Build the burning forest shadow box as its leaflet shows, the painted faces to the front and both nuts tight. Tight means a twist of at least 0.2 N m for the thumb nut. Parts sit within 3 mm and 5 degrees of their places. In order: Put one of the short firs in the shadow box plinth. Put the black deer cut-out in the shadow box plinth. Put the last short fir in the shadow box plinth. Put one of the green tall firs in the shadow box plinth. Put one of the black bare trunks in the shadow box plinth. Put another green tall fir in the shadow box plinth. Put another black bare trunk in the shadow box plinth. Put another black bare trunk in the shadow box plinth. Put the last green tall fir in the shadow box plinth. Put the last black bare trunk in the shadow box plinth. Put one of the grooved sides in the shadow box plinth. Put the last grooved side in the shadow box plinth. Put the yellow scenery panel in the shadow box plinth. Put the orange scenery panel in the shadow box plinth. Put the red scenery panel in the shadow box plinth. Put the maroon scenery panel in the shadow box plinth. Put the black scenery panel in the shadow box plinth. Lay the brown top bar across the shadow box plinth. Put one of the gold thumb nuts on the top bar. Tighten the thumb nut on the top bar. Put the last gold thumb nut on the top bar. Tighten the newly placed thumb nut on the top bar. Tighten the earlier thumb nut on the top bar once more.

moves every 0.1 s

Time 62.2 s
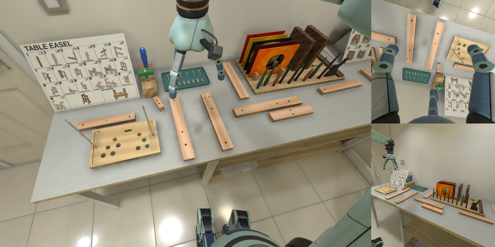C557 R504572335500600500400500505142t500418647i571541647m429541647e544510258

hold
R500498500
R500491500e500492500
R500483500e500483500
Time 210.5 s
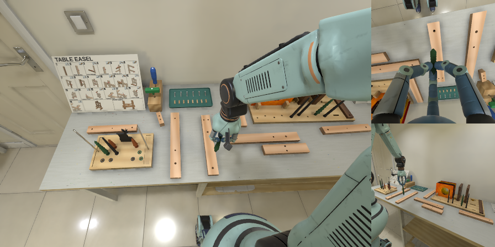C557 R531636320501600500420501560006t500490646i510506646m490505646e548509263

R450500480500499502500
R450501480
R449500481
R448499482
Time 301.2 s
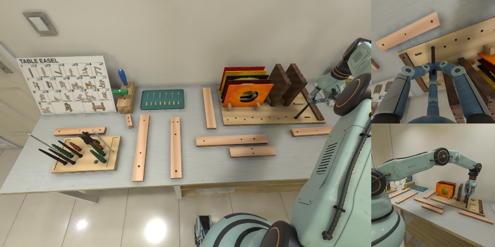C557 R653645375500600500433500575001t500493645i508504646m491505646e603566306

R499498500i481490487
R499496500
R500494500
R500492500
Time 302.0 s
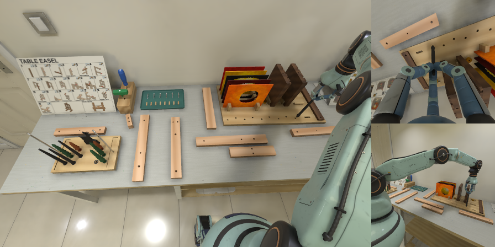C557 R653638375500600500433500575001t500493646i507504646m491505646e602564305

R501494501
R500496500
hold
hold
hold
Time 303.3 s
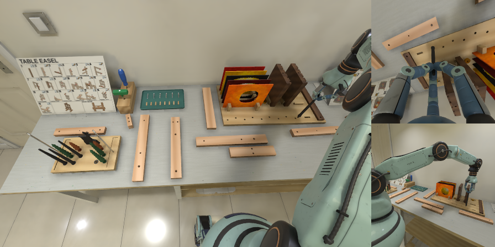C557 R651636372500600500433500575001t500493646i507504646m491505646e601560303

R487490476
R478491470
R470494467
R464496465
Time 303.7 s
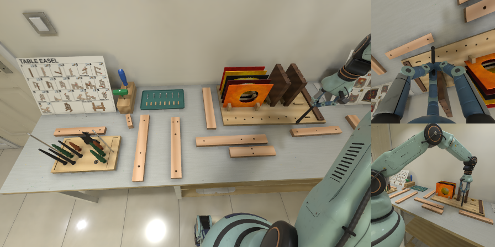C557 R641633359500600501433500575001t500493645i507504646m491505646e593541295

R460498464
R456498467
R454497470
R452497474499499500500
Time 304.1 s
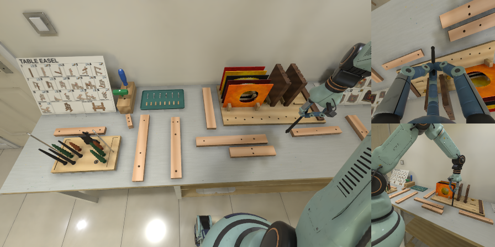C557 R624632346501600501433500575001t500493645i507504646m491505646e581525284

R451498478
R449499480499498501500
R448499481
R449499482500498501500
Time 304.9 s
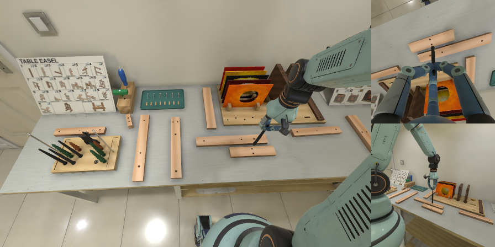C557 R577632329501600500429500571001t500494645i507504646m491505646e560511267

R449500483500498501500
R447500483500498501500
R447499484500498502500
R448499484
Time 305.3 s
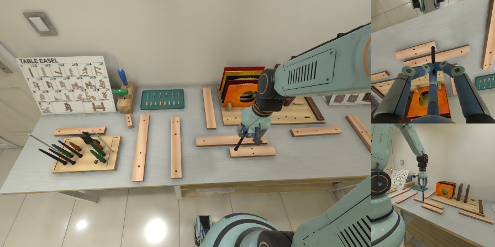C557 R555631322500600501427499569001t500494646i507504646m491505646e554508260

R448498484500498501500
R448499484
R449500485499498501500
R446500485499498502500
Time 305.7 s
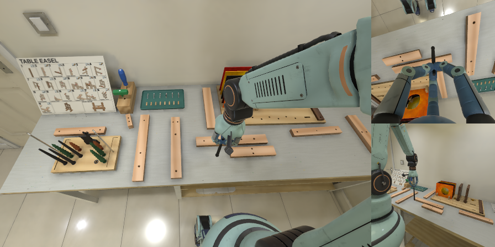C557 R535631316501600501426500567001t500494646i507504646m491505646e550507256

R445500484500498502500i480492487m521490486
R445500483500498501500
R447501484499498501500
R446500486499498502500
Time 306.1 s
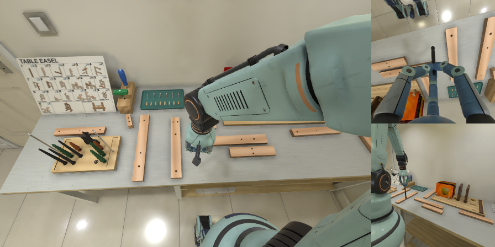C557 R512631309500600501424500565001t500494645i507504646m491505646e545507256

R444499487500498502500
R445499485500498501500
R447499485500498501500
R446499488
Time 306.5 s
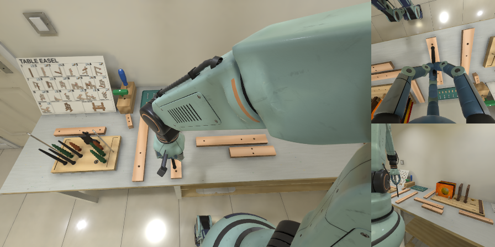C557 R489631302500600502422499562001t500494645i507504646m491505646e537509259

R445498491499499501500
R446499492499499501500t499512493i479493487
R447501494
R446503495
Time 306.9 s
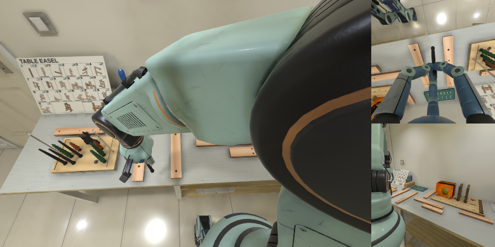C557 R462631298500600501421499562001t500494645i507504646m491505646e524514262

R445503496
R447503497
R446504497
R444504497
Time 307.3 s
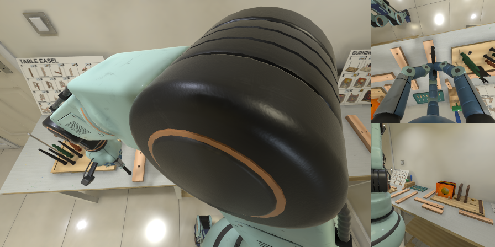C557 R439632297500600501421499562000t500494645i507504646m491505646e508522265

R443504498
R443501498
R445499498
R448499500
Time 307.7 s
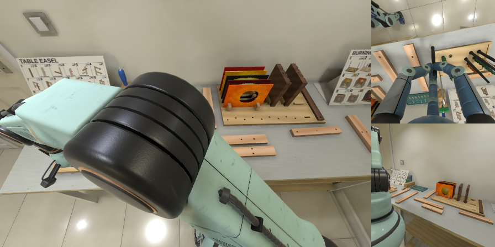C557 R415632296500600501421499562000t500495645i507504646m491505646e492535266

R451501505t499511493m521491486
R460505515
R473509526
R484510532
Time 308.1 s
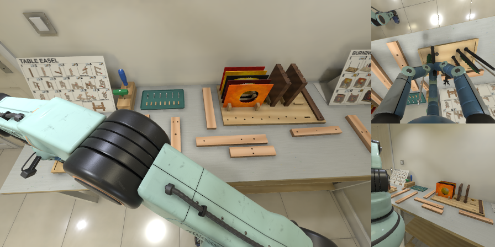C557 R400635304500600501421499562000t500495645i507504646m491505646e479552270

R491509532
R495507524t499510494i479494486
R496505514
R498502507
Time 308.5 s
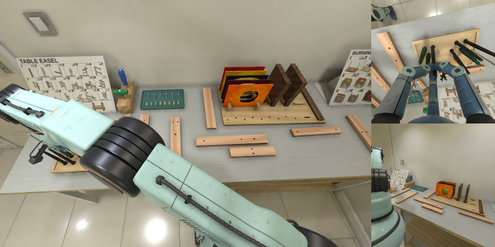C557 R398637313499600501421499562000t500495645i507504646m491505646e476563274

hold
R500500500
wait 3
Rt499509495m522492486
hold
hold
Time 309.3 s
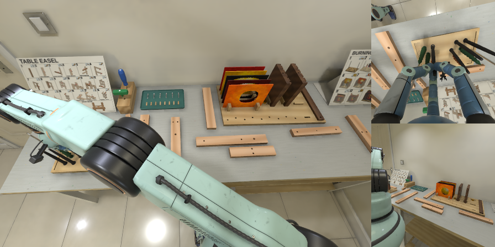C557 R397637314499600501421498562000t500495645i507504646m491505646e476564275

R500502501
R499503502
R500504501
R500503500
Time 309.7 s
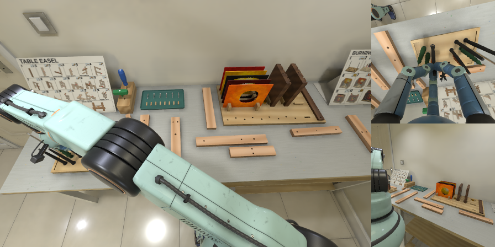C557 R397638314499600501421498562000t500495645i507504646m491506646e476565275

hold
hold
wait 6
R501501500t499508495i478494486m523492485
R502502500
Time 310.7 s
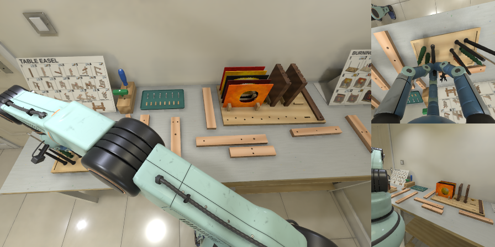C557 R397639314499600501421498562000t500495645i507504646m491506646e476565275

R501502500
R500502500
R500503500
R500503500
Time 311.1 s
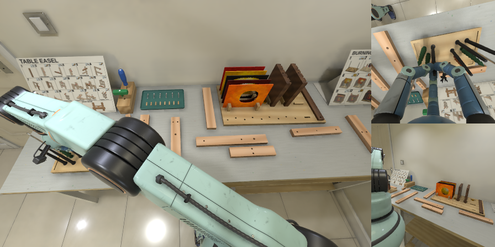C557 R398640314499600501421498562000t500494645i507504646m491506646e476564275

R500504500
R500505499
R500500500
R500500500
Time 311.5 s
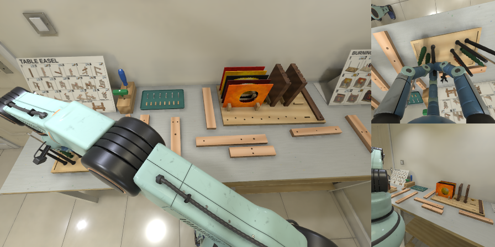C557 R398640314499600501421498562000t500494645i507504646m491506646e476564275

hold
Rt499508496i478495487
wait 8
R500500499t499507496m523491484
R500499499
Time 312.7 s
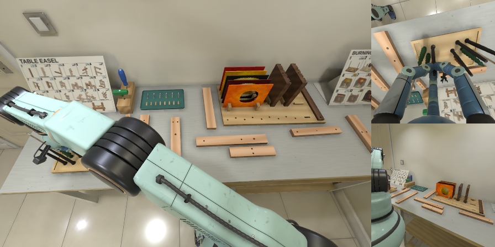C557 R398640314499600501421498562000t500494645i507505646m491506646e476564275

hold
R499500500
R498501500
R499502500
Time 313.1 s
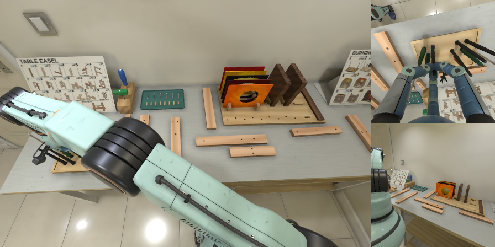C557 R398640314499600501421498562001t500494645i507505646m491505646e476565275

R500503500
hold
R500502501
R500503501
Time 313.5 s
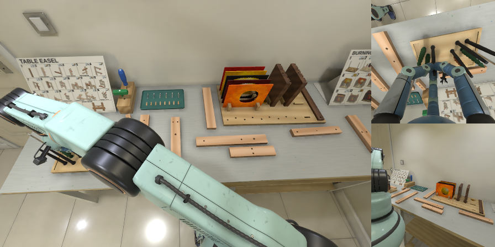C557 R397641314499600501421498562001t500494645i507505646m491505646e475565275

R500503500
R500503500
R500503500
R501504500
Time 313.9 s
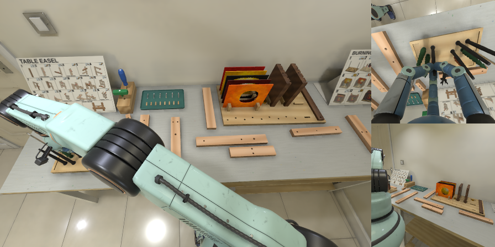C557 R397642314499600501421498562001t500494645i507505646m491505646e475566275

R500503500t499507496i477496486
R499502500
R499503500t499506496
R500503500t499506497
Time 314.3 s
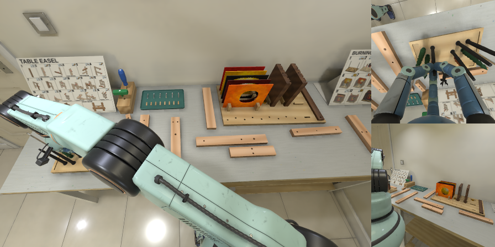C557 R397643314499600501421498562001t500494645i507505646m491505645e475566275

R500503500t499506497
Rt499507497m524492484
Rt499507496
Rt499507496
Rt499506496
Rt499506497
Rt499506497
Rt499506497
Rt499507497
R500500500t499507497
Rt499506497
Rt499506496
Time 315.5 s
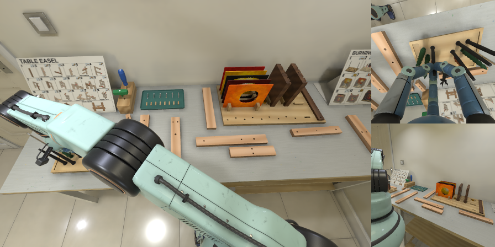C557 R397643314499600501421498562001t500494645i507505646m491505646e475566275

Rt499506496
Rt499506497
R500501500t499504498i488496493m514495492
R501503500t500501500i499500499m501500499
Rt500498500i502501500m498501500
R501503501t500496500i503502500m497502500
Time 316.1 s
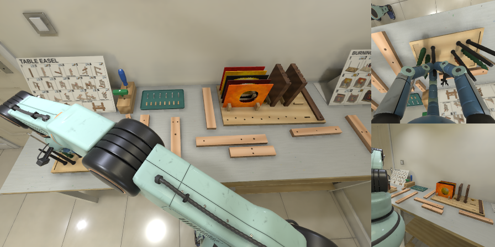C557 R397643314499600501421498562003t500493645i509505646m490506646e475566275

Rt500488500i507505500m493504500
R500500500t500488501i509506500m491506500
Ri507504501m494504501
Rm498501501
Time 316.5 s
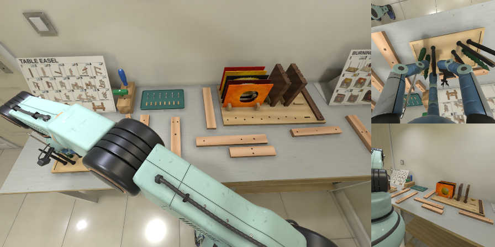C557 R398644314499600501421498562024t500481646i517510646m482511646e475566275

hold
hold
R500495500
R500488501
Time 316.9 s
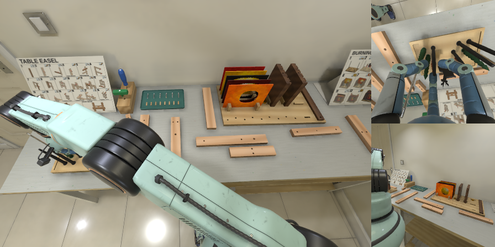C557 R398643314499600501421498562025t500480646i518510647m482510647e475565275

R500479501
R501472499
R505467496500503500500
R511466492500506500500
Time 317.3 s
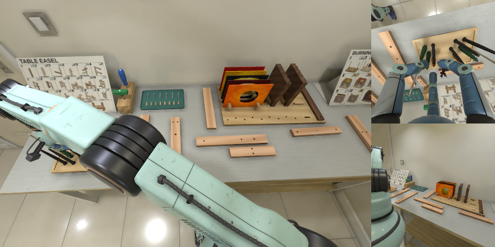C557 R398634314499600501422498562025t500480646i518510647m482510647e477560274

R520470485499510499500
R528475480499515499500t500499500
R532481483499517499500
R534486490499517499500t500498500i501501500m499501500
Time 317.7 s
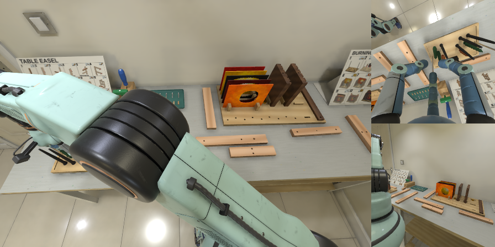C557 R409621306499600501436499577025t500479646i518510647m482510647e487542270

R536491500500517499500
R537494508500517500500t500497500i502501500m498501500
R538496513500517500500t500498500i502501500m498501500
R540497515501518500500t500498500i503501500m497501500
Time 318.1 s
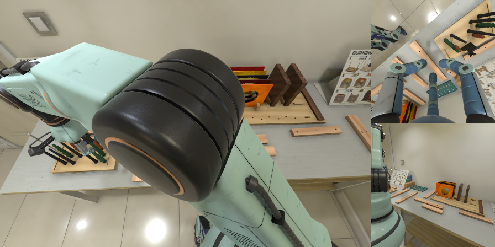C557 R423618308499600501455499589029t500477646i519511647m481511647e500530269

R541497516501517500500m498501500
R542497517500517500500t500498500i503501500m497502500
R542497516500517500500t500498500m498501500
R542497516501517500500t500497500i502502500m498501500
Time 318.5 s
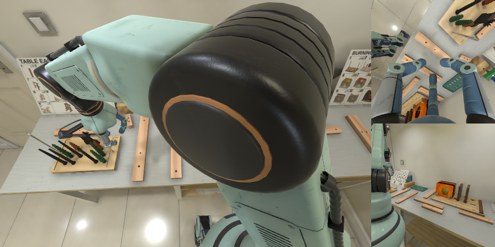C557 R443617315499600502483498598035t500475646i522512647m478513647e512522269

R543497516501517500500
R542498515501517500500t500497500i502502500m498501500
R541498516501517500500m498501500
R540497518501517500500t500498500i502501500m497502500
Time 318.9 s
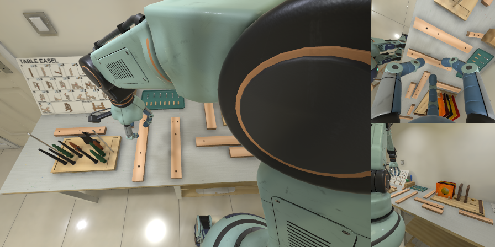C557 R462616322499600504509496600040t500471646i524514647m476514647e523516268

R538498519501516499500m498501500
R538499521501517499500t500498500i502501500m498502500
R537500524501517501500t500498500i502501500
R538501529501517501500t500497500i503501500m498501500
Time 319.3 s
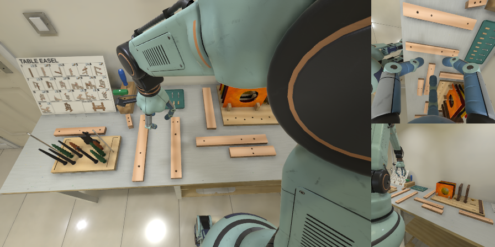C557 R479615331499600505534495594045t500469646i526515647m474516647e531514269

R538503534502517501500
R536505536502516501500t500497500i503501500m497501500
R535504538502516501500m498501500
R534503539502516502500t500498500i502502500m498502500
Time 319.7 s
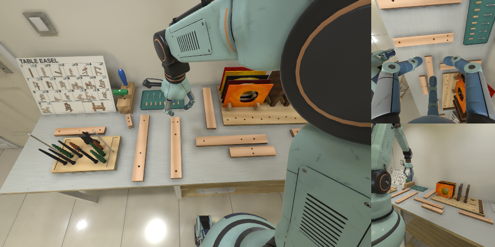C557 R493617344498600507553495584050t500467646i529516647m471516647e535516274

R533503540502517502500i501501500
R533504540502517501500t500498500i502501500m498501500
R535504541502517501500t500498500
R536504541502517502500t500497500i502501500m497501500
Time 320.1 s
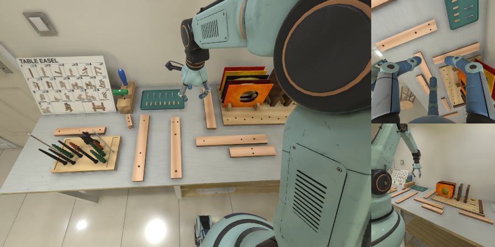C557 R508618362498599510573495568055t500465647i531518647m470518647e538520283

R534503540502516502500
R532502540502516501500t500497500i502502500m497502500
R532502540502517501500
R532503539502517501500t500498500i503502500m498501500
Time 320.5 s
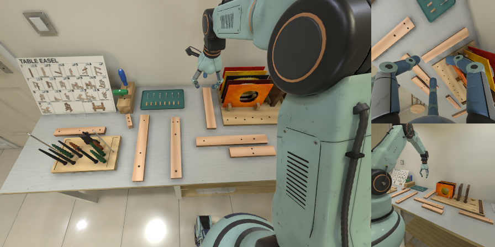C557 R523619379498599512588496547060t500461647i533519647m467519647e542527294

R533504539502517502500
R534506538502517502500t500498500i503501500m498501500
R533506538503516501500
R531504536503515501500t500498500i502501500m498501500
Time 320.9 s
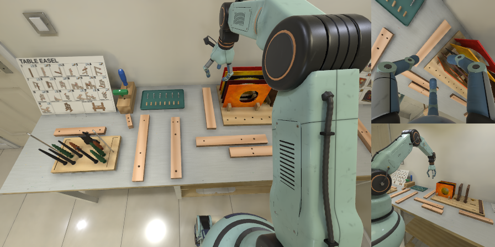C557 R539621398499599515598498521066t500459647i536520647m465520647e547538305

R527502530502513501500
R522501525502511501500
R515501518501507501500
R510501511501505500500
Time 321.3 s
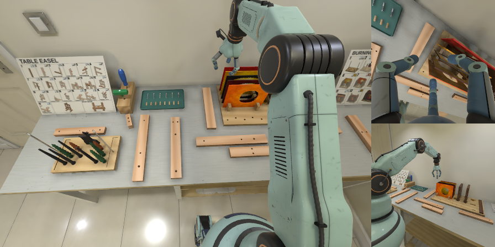C557 R549622408499599517600500505068t500458646i537521647m464521647e551549312

R505500505
hold
R500500500
hold
hold
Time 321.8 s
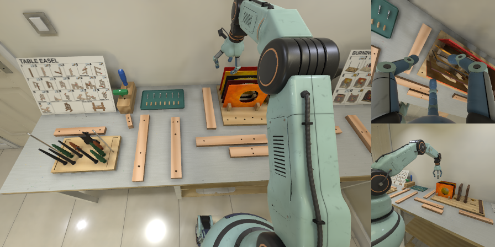C557 R551622411500598518600500502068t500458646i537521647m464521647e552550313

B500498500
B501494500
B501490500
B501486500
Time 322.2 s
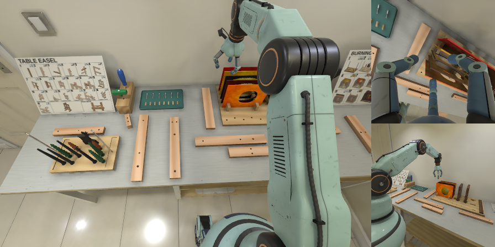C557 R551622410500598518600499502068t500458646i537521647m464521647e552550313

B501482500
B502478500
B503475500
B503472499
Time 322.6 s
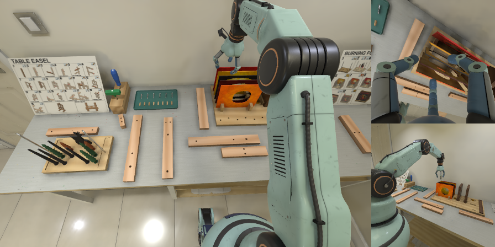C557 R551622411500598518600499502068t500458646i537521647m464521647e552550313

B503470499
B503468500
B503465500
B503463500
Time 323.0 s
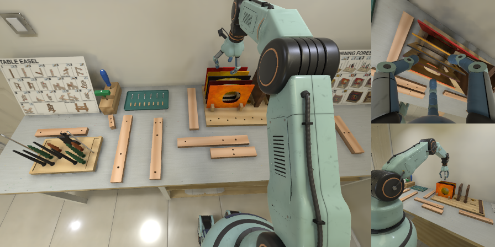C557 R551622410500598518600499502068t500458646i537521647m464521647e552550313

B503463500
B504462500
B504462499
B504462499
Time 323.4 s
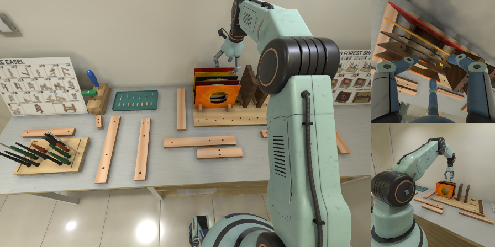C557 R551622411500598518600500502068t500458646i537521647m464521647e552550313

B503463500
R500500500 B503464500
B503466500
B503467499
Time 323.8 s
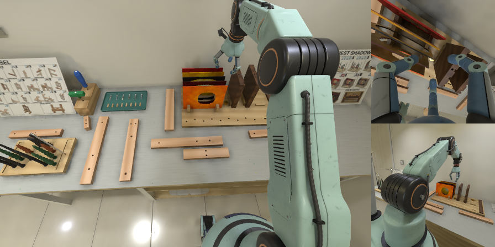C557 R551622411500598518600500502068t500458646i537521647m464521647e552550313

B503470500
B503473500
B502476500
B502479499
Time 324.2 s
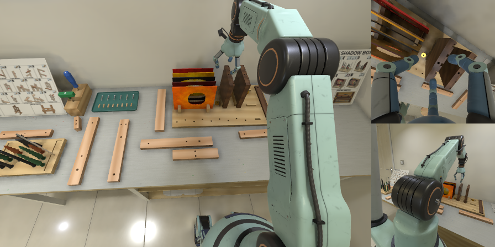C557 R551622411500598518600500502068t500458646i537521647m464521647e551550313

B502483500
B501487500
B500491500
B500495500
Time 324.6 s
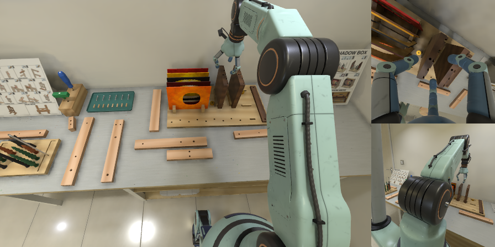C557 R551622411500598518600500502068t500458646i537521647m464521647e551550313

hold
hold
hold
hold
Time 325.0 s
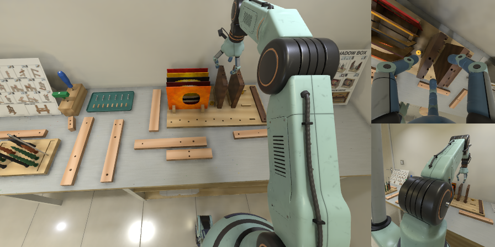C557 R551622411500598518600500502068t500458646i537521647m464521647e552550313

hold
hold
hold
R500502500
